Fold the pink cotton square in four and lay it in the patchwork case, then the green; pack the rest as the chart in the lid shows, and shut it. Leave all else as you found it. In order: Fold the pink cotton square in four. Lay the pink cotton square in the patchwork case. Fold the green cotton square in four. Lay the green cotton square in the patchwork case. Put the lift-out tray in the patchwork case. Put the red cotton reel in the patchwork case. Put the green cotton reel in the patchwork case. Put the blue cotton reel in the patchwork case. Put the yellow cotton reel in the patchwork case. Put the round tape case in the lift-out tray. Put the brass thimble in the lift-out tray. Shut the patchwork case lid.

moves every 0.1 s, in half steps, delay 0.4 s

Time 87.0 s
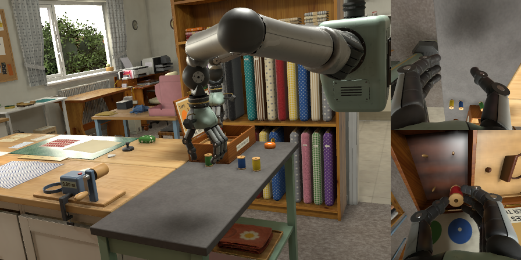C514 R511609699498600497454497411026t500478645i523518647m500522647r477518646e583514685 L495591530501600499413501549059t500539645i523463647m500462647r477462647e522506465

Rt500503499i500499500m500496499
R503498501m500495499r500499500
Rt500503499
Rm500496499
Rt500501500m500499500r500501500
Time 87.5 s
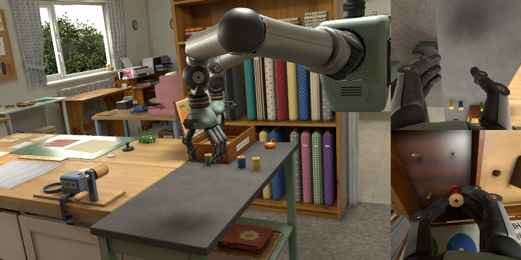C514 R511616699498600497454496411026t500478645i523519647m500522647r477518646e582518685 L495591530501600500413501549059t500539645i523463647m500462647r477462647e522506465

Rt500499500i500501500m500501500
Rr500502500
Rt500499500i500502500m500501500r500502500
Rt500498500i500502500m500501500r500502500
Rt500496500i500504500m500503500r500504500
Rt500495500i500507500m500505500r500507500
Rm500503499
hold
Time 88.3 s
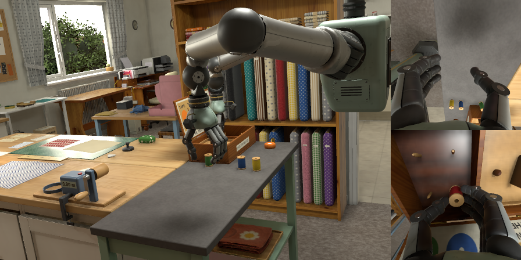C514 R511616699498600497454497411028t500477645i523519647m500523647r477519646e582518685 L495591530501600500413501549059t500539645i523463647m500462647r477462647e522506465

hold
hold
R504494500
R504474500
R503450496500502500500t500498500i500502500m500501500r500502500
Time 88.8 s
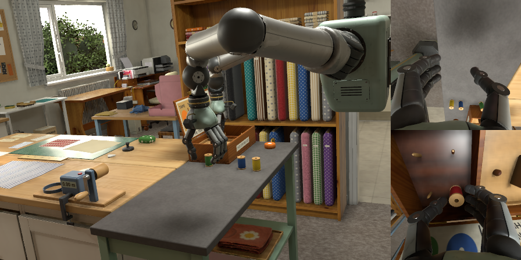C514 R511616699498600497454497411037t500472645i523526647m500527647r477526646e582518685 L495591530501600500413501549059t500539645i523463647m500462647r477462647e522506465

R497434479500512500500t500496500i500504500m500503500r500504500e496462489
R493436458500524500500
R487460432500540500500
R483492413499554498500
R480506406499560498500
R479508402499560498500e470508471
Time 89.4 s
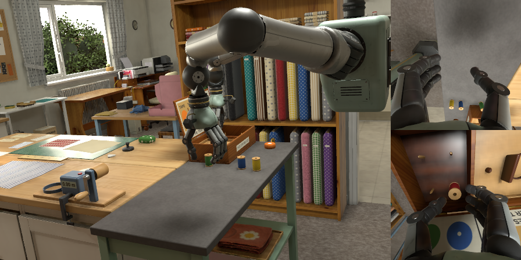C514 R510605696498600497449497414041t500470645i523529647m500528647r477529646e583510685 L495591530501600499413501549059t500539645i523463647m500462647r477462647e522506465

R480508403500560500500e466502464
R481508401500562500500e464508460
R481508401498562501500e461508455
R481506405498560501500e461504451
R483508411500556500500e464500447
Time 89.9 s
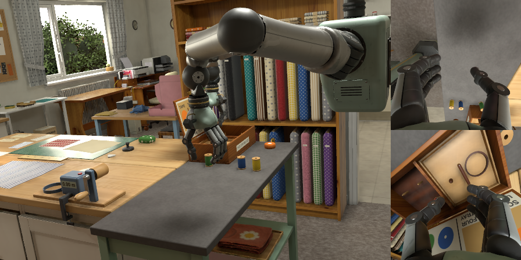C514 R504603671498600498413497451043t500469645i523530647m500530647r477530646e577511679 L494591530501600499413501549059t500539645i523463647m500462647r477462647e522506465

R482508418500552500500e465504446
R487504441500540500500e471514457
R495500462500526500500e483514473
R499500482498512501500e489510485
Re497502495
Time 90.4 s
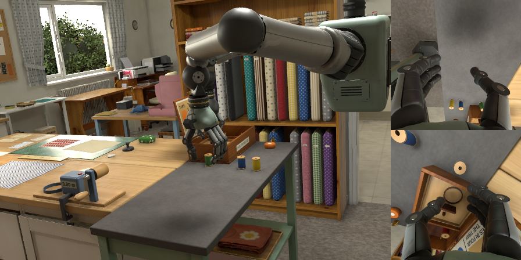C514 R499606645497600500400497504043t500469645i523530647m500530647r477530646e568512666 L495592530501600500413501549059t500539645i523463647m500462647r477462647e522506465

hold
hold
R503518496
R503540494501500502500
R504554495
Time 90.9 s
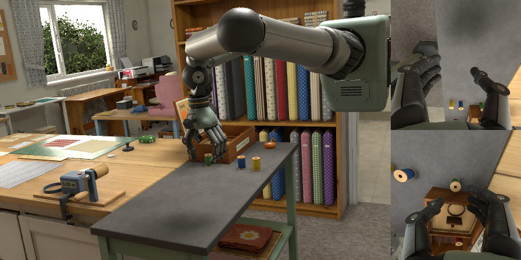C514 R497607638497600500402497521044t500469645i523530647m500530647r477530646e566513663 L495591530501600499413501549059t500539645i523463647m500462647r477462647e522506465

R503556498
R503548498
R503534501t500502500i500498500m500498500r500499500
R503518501t500506500i500495500m500495500r500495500
Rt500509500i500491500m500492500r500492500
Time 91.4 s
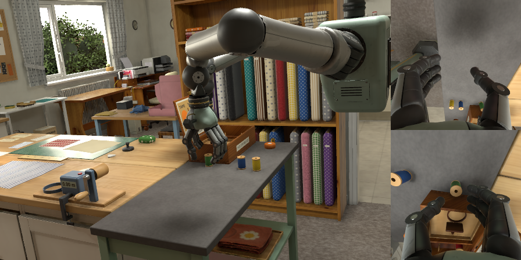C514 R497616637497600501402497521044t500469645i523530647m500530647r477530646e565520662 L495591530501600500413501549059t500539645i523463647m500462647r477462647e522506465

Rt500506500i500495500m500495500r500490500
Rt500506500i500495500m500495500r500495500
Rt500502500i500499500m500499500r500499500
Rt500505498i500497499m500498499r500500499
Rt500508497i500496499m500495499r500498499
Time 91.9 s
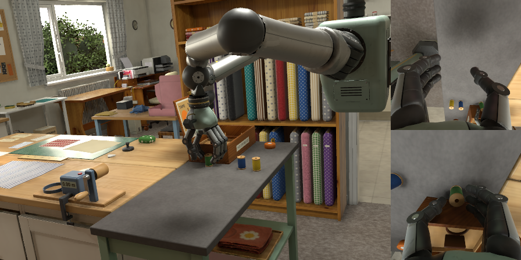C514 R497623636496600501402496521032t500474645i523524647m500524647r477524646e564524662 L495591530501600500413501549059t500539645i523463647m500462647r477462647e522506465

R503494501t500510496i500495498m500493498r500496499
R503474498i500496499
R502448495t500508498m500491498r500497500
R502418495t500507499
R504400500i500499500m500489497e509428495
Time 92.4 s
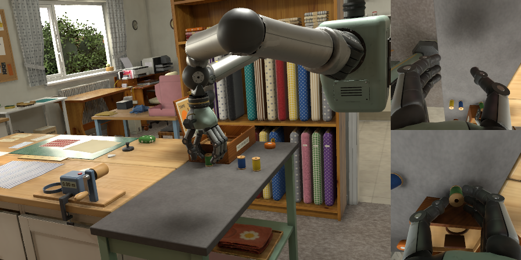C514 R497623636496600501402496521027t500479644i523520646m500524647r477520646e564523662 L495591530501600500413501549059t500539645i523463647m500462647r477462647e522506465

R524412535500494500500i500498500m500488497r500498499e524424519
R547436572500486500500t500507498e545442553
R561462597499484498500t500506498m500490498r500499500
R564476606499484498500t500505498m500491498
R567484607500484500500t500504499i500501501m500492498r500501501
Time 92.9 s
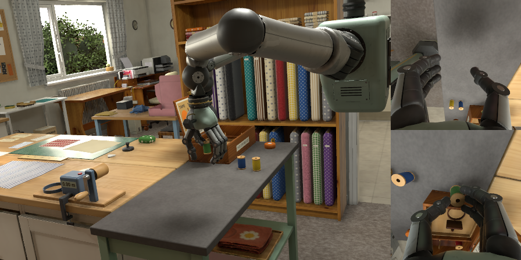C514 R497604636496600501402496520026t500481644i523516645m500524647r477517645e568508665 L495591530501600500413501549059t500539645i523463647m500462647r477462647e522506465

R567488604500484500500t500503499i500502501e570486564
R565492601500484500500t500502499r500502500e566488553
R564498602500484500500i500502500m500493498r500502500e563496547
R565504604500484500500t500502499
R565508604502482499500t500503499m500492498
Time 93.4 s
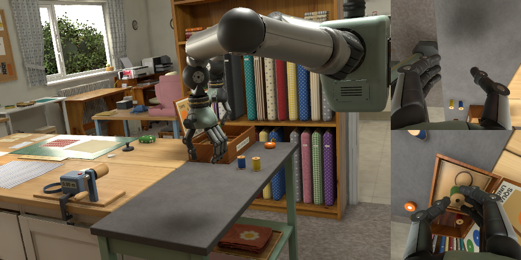C514 R513595664496600500400496505026t500481644i523515646m500524647r477516646e587502685 L495591530501600499413501549059t500539645i523463647m500462647r477462647e522506465

R562510598502484499500t500506499i500498500m500491498r500498500
R555510586500486500500t500508498m500490498
R541506564500490500500i500497499m500490497
R527504540502494499500i500499500m500491498
R512500518t500504499m500492498
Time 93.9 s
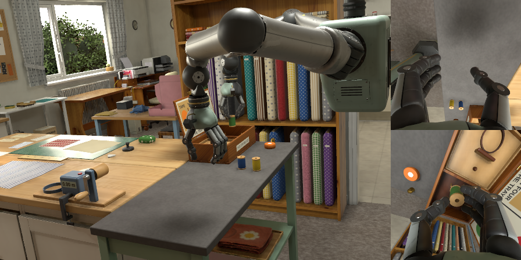C514 R530596692496600500401496489026t500479645i523517646m500523647r477518646e606502698 L495591530501600500413501549059t500539645i523463647m500462647r477462647e522506465

Rt500503499i500502500m500493498r500501500
R502498499t500502499i500502500r500502500
Rt500502500i500502501m500494499r500502501
R503502498t500502500i500502501r500502501
R504520495t500503499i500501500m500493498r500501500
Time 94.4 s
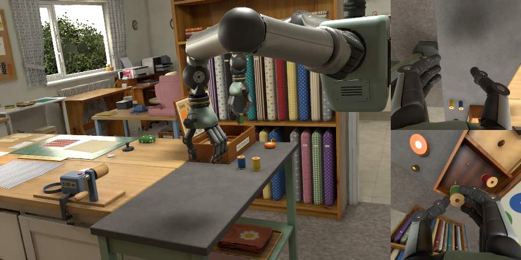C514 R537598705496600500402496482026t500480645i523515646m500524647r477516646e611503701 L495591530501600499413501549059t500539645i523463647m500462647r477462647e522506465

R502540492m500494498
R501546493t500503499
R502542495
R503538498t500505499i500499500m500494498r500499500
R503534498t500506498m500493498e493532504
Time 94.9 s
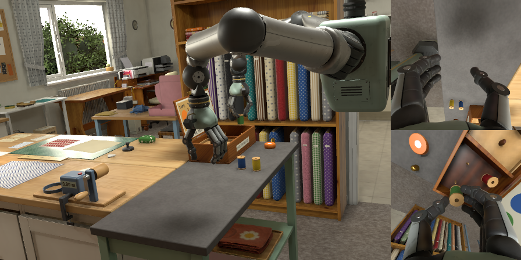C514 R538601705496600500402497482026t500479645i523518646m500523647r477518646e611506701 L495591530501600499413501549059t500539645i523463647m500462647r477462647e522506465

R503532498
R503528501m500494498
R501516502t500504499
R502504499
Rm500493498
